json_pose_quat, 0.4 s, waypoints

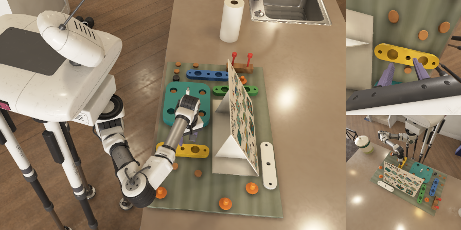R 538 91 93, 0 0 -100, -76 -65 0, 50. Base. Camera 742 -720 1226, -20 62 -76, 95 32 1
{"arm": {"position": [0.538, 0.091, 0.093], "rotation": [0.000, -0.909, 0.417, 0.001], "gripper": 0.050}, "base": [0.000, 0.000, 0.000]}

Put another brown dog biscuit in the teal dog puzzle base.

{"arm": {"position": [0.616, 0.002, 0.067], "rotation": [0.001, -0.921, 0.389, 0.001]}}
